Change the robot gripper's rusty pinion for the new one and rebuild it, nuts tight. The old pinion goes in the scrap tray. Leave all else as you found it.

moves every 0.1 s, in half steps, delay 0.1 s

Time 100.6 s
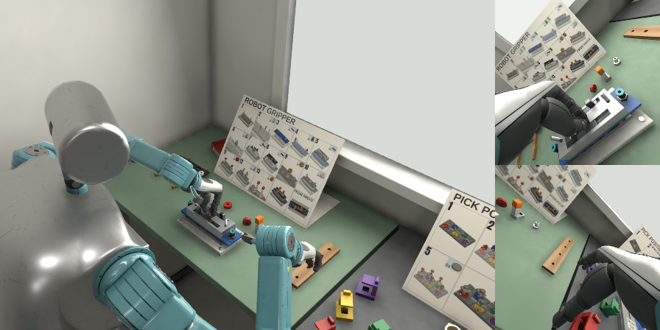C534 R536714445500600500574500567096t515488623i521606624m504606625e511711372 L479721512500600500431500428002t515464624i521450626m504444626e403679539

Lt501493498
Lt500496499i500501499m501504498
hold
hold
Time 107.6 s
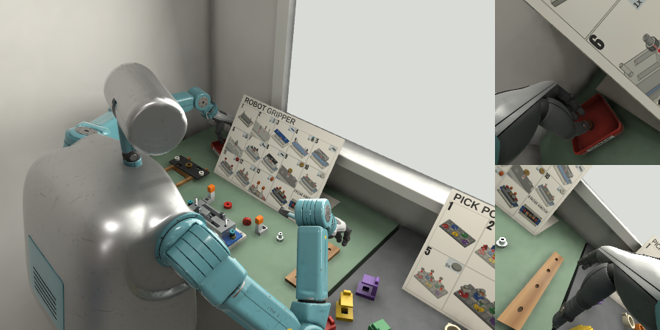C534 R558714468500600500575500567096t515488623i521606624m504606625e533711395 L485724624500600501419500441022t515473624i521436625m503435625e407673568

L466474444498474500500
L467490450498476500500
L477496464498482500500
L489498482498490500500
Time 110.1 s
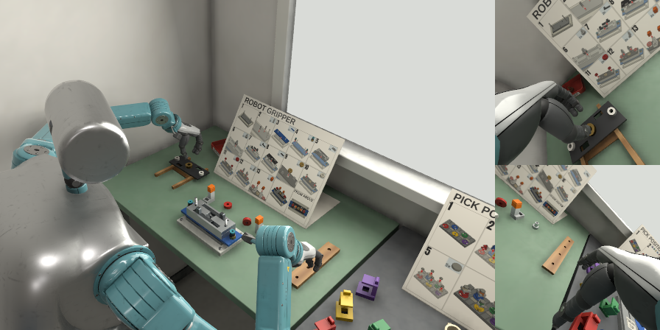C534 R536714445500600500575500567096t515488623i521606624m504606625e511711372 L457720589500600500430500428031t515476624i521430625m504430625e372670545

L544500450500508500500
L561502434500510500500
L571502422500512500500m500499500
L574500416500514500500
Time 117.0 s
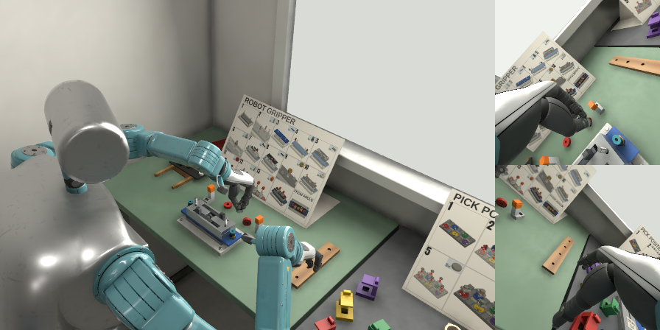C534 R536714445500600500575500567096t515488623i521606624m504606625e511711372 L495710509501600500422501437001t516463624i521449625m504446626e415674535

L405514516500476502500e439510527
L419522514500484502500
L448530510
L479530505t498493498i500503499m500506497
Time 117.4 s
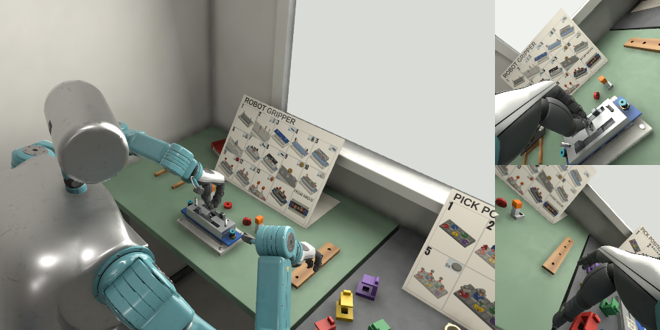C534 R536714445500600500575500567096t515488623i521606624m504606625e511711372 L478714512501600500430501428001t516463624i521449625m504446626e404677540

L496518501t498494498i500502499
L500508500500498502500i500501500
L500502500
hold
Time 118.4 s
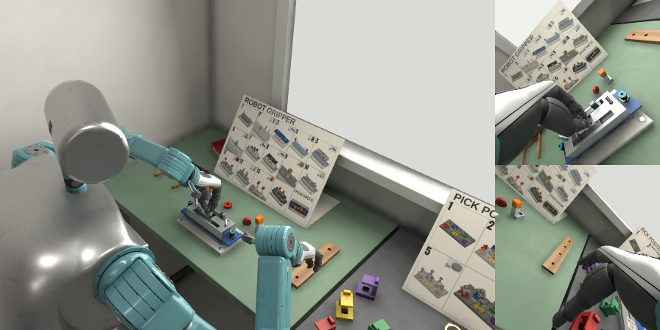C534 R536714445500600500575500567096t515488623i521606624m504606625e511711372 L478717513500600500431500428002t516464624i521448625m504446626e404678539

hold
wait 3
L500502500
L502504500
L502506500
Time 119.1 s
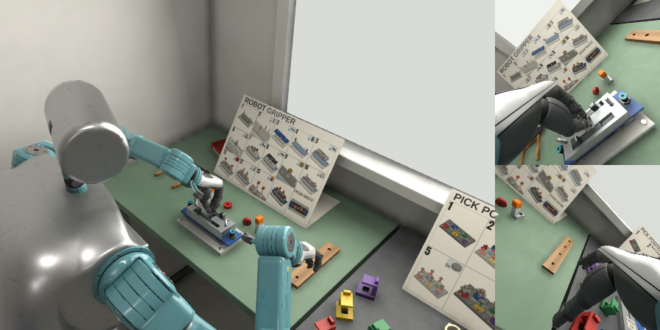C534 R536714445500600500575500567096t515488623i521606624m504606625e511711372 L479717513500600500431500428002t516464624i521448625m504446626e404678539

L502506500
L500508500
L500510500
L498512500
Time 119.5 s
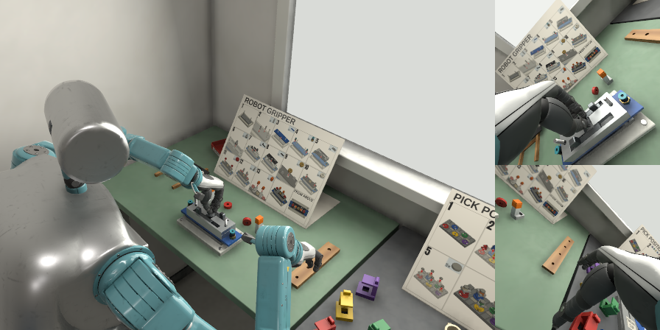C534 R536714445500600500575500567096t515488623i521606624m504606625e511711372 L479719513500600500431500428001t516464624i521448625m504446626e404679539

L500510498
L500510498
L500508500
L500506500
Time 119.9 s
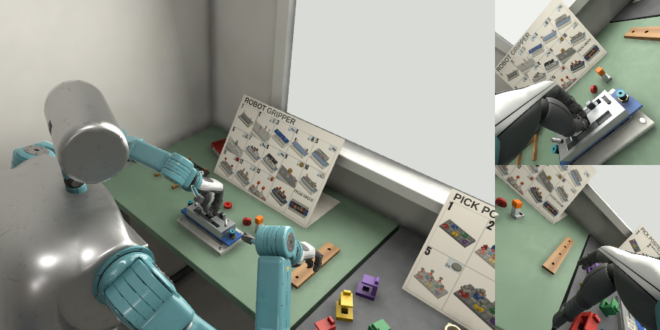C534 R536714445500600500575500567096t515488623i521606624m504606625e511711372 L479721513500600500431500428002t516464624i521449625m504446626e403680539

Lt498492498i500503499m501507497
Lt498491498
Lt498490497
Lt499495498i499501499m500504498
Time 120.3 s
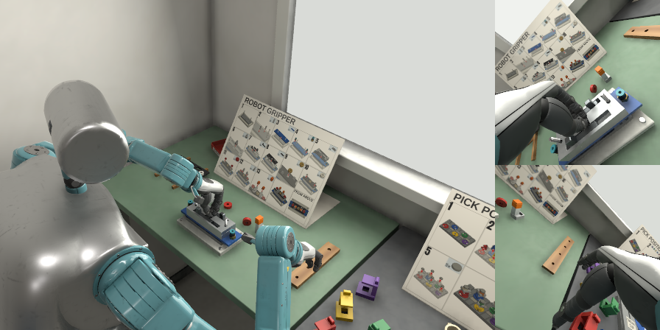C534 R536714445500600500575500567096t515488623i521606624m504606625e511711372 L479721513500600500431500428001t515464624i522450625m504446626e403680539

Lt500500499i500499500m499500500
Lt500501500i500498500m500499500
L502498500t500502500i500498500m500498500
L502490500t500502500i500497500m500498500
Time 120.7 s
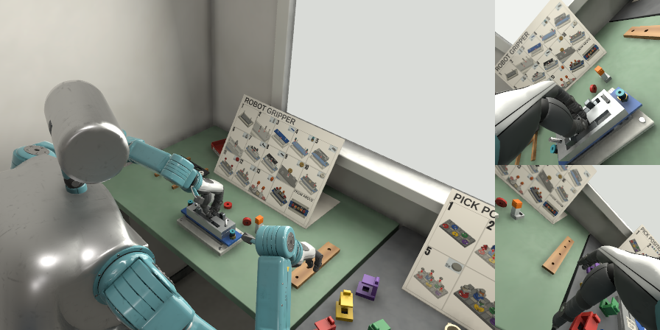C534 R536714445500600500575500567096t515488623i521606624m504606625e511711372 L479721513500600500431500428004t515466624i521448625m503445626e404680539

L502476500t500502500i500497501m500497500
L499460504t500508500i500488500m500490499
L494442511t500513500i500483500m501486499e498466512
L487448532t500517500i500480500m501483500
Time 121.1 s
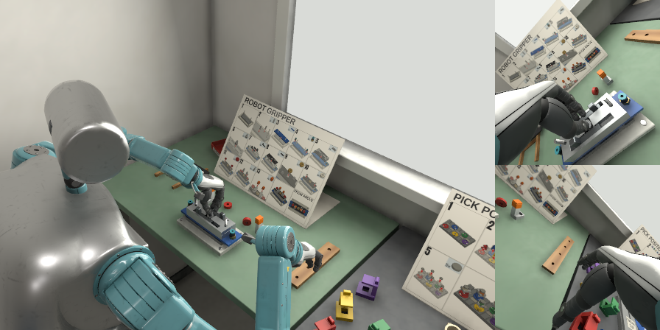C534 R536714445500600500575500567096t515488623i521606624m504606625e511711372 L479715513500600500431500428017t515471624i521440625m503438625e404676540

L481476560t500518500i500481500m501483500
L473504583t500518500i500482500m500483500
L467518596t500517500i500484500m500484500
L466526602t500510500m500489500
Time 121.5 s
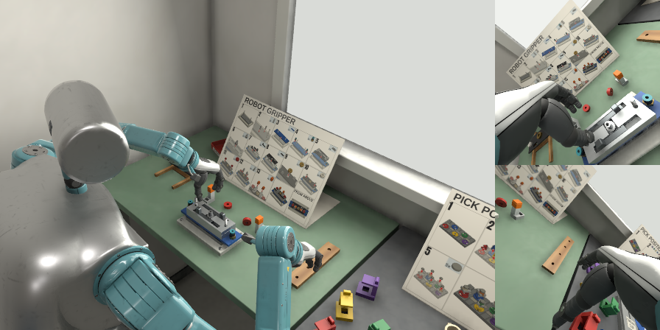C534 R536714445500600500575500567096t515488623i521606624m504606625e511711372 L475711527500600500431500428062t515493625i521416625m504416626e391674544

L468528606t500503500e426492509
L467528608
L466526606
L466526602
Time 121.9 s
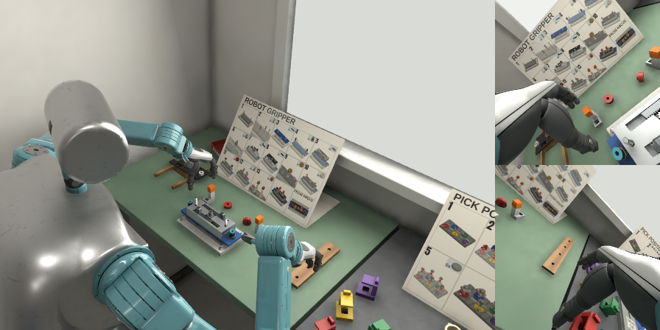C534 R536714445500600500575500567096t515488623i521606624m504606625e511711372 L468717550500600500431499428076t515499625i521408625m504408626e377673545

L466526602
L466526600
L468528600
L470528601e492496501
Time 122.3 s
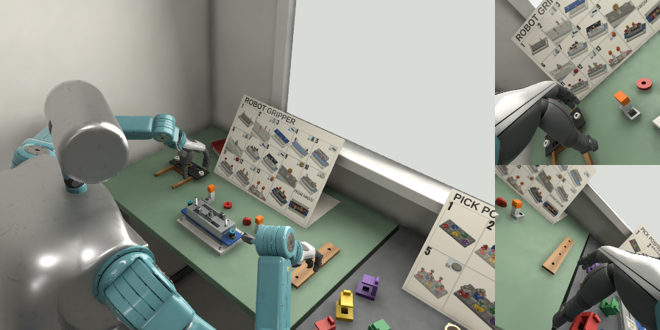C534 R536714445500600500575500567096t515488623i521606624m504606625e511711372 L461722571500600499431499428076t515499625i521408625m504408625e371673545

L471524597
L475518581
L483512556
L491506531
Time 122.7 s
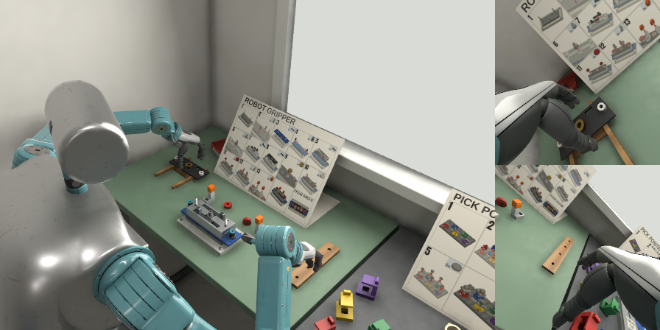C534 R536714445500600500575500567096t515488623i521606624m504606625e511711372 L455727590500600499431499428076t515499625i521408625m504408625e372673545

hold
hold
hold
hold
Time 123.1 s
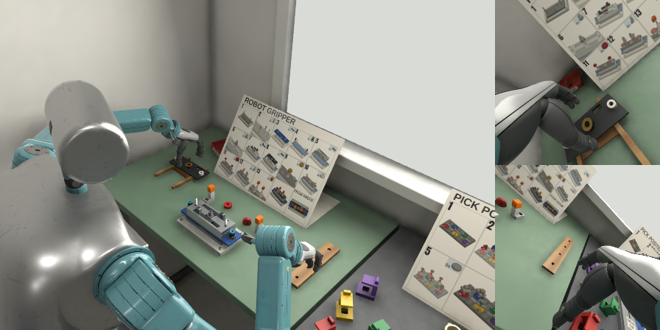C534 R536714445500600500575500567096t515488623i521606624m504606625e511711372 L455728593500600500431500428076t515499625i521408625m504408625e372673545

hold
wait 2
L498518498500498500500t500499500
L497534495t500496500i500503500m500501500
L497542495500498500500t500499500i500502500m500502500
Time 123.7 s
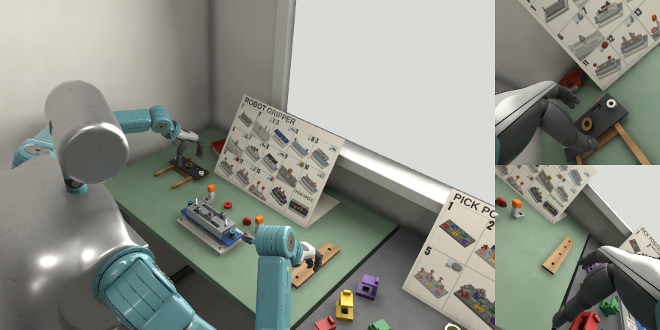C534 R536714445500600500575500567096t515488623i521606624m504606625e511711372 L454730592500600500432500427075t515499625i521408625m504408625e372674544

L498536498t500499500m500501500
L500524498t500495500i500504500m500503500
L500508500t500499500i500501500m500501500
Lt500495500i500503500m500502500
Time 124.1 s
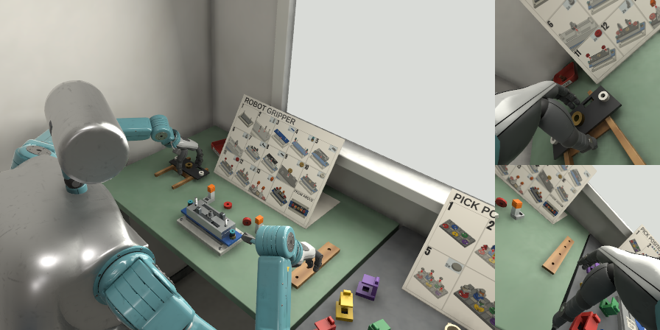C534 R536714445500600500575500567096t515488623i521606624m504606625e511711372 L454736592500600500432500427069t515495625i521412625m504410626e372676544

Lt500501500i500498500m500501500
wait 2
Lt500496500i500505500m500505500
Lt500496500i500505500
Lt500496500i500505500m500505500
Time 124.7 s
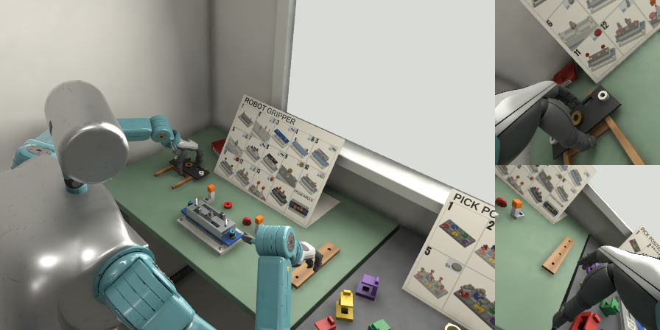C534 R536714445500600500575500567096t515488623i521606624m504606625e511711372 L454736592500600500432500427065t515493625i521414625m504414626e372676544

Lt500496500i500505500m500505500
Li500505500m500505500
Lt500496500i500505500m500505500
Lt500501500i500501500m500501500
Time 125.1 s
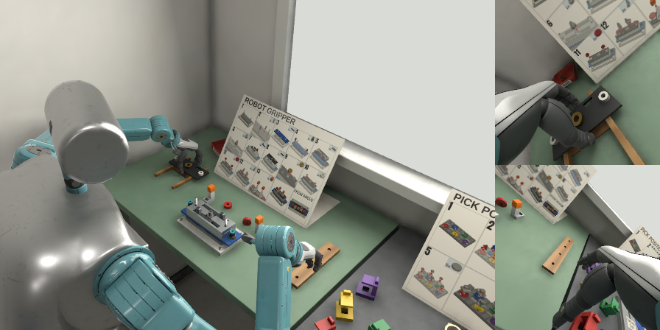C534 R536714445500600500575500567096t515488623i521606624m504606625e511711372 L454736592500600500432500427056t515490625i521419625m504419626e372676544

Lt500492499i500504499m500502499
Lt501484499i499509499m500504499
Lt501479497i499512498m500506498
hold
Lt501479497i500514498m500509498
hold
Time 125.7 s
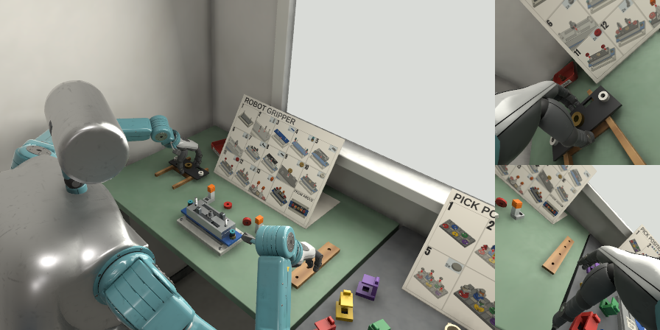C534 R536714445500600500575500567096t515488623i521606624m504606625e511711372 L454736592500600500432500427052t515488624i521421625m504420625e372676544

hold
Lm500508499
L500498500
L500490500
L500478500
L501460496
L504444486
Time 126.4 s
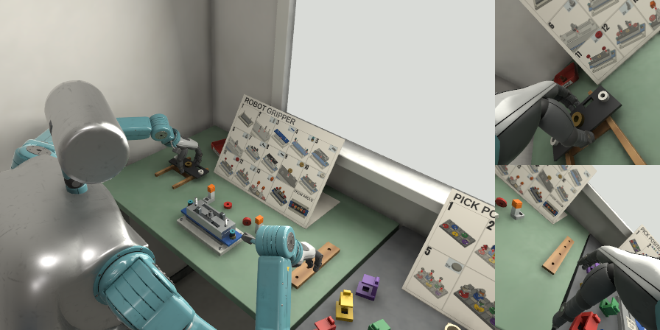C534 R536714445500600500575500567096t515488623i521606624m504606625e511711372 L454733592500600500432500427052t515488624i521421625m504420625e371675544

L512434463
L520436438e493472505
L525452417e497482504
L529470403e506494501
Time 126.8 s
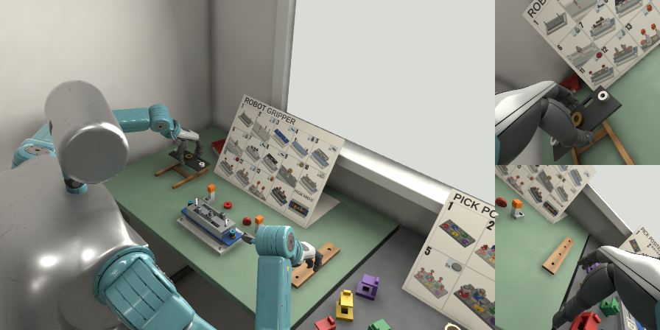C534 R536714445500600500575500567096t515488623i521606624m504606625e511711372 L457720582500600500432500427052t515488624i521421625m504420625e369670545

L532482396
L534484396498502500500
L532486396
L532486396
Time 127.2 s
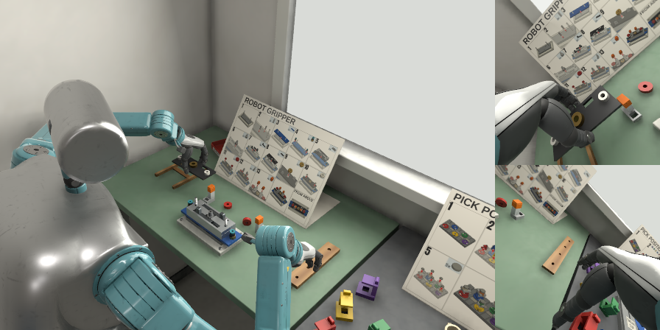C534 R536714445500600500575500567096t515488623i521606624m504606625e511710372 L464716560500600500432500427052t515488624i521421625m504420625e374671545

L532486398e550504502
L534486400500502502500
L536484400
L536484398
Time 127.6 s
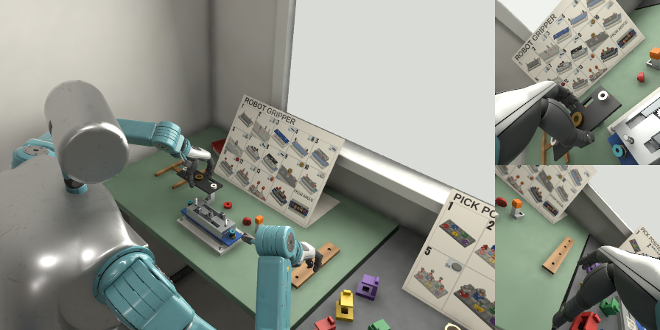C534 R536714445500600500575500566096t515488623i521606624m504606625e511711372 L470713538500600500431500428052t515488624i521421625m504420625e386673545

L531486402
L528492407e571504483
L522500424e559504483
L514504446500502500500e543506486
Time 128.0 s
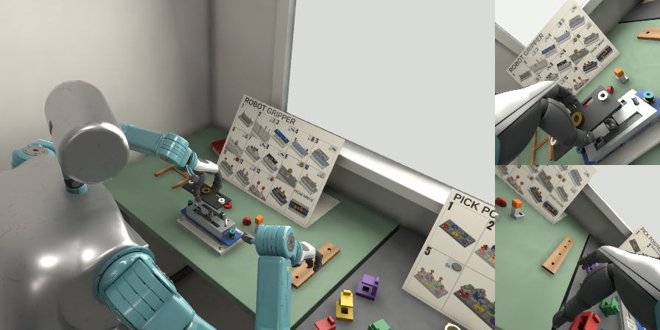C534 R536714445500600500575500567096t515488623i521606624m504606625e511710372 L477711518500600500431500428052t515488624i521421625m504420625e401674541

L507510469
L504512488
L501508496
hold
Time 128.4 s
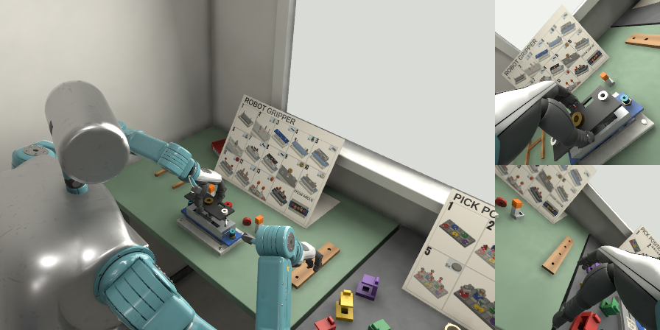C534 R536714445500600500575500567096t515488623i521606624m504606625e511711372 L478713512500600500431500428052t515488624i521421625m504420625e404676540

hold
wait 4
L502502500
L502506502
L504510503
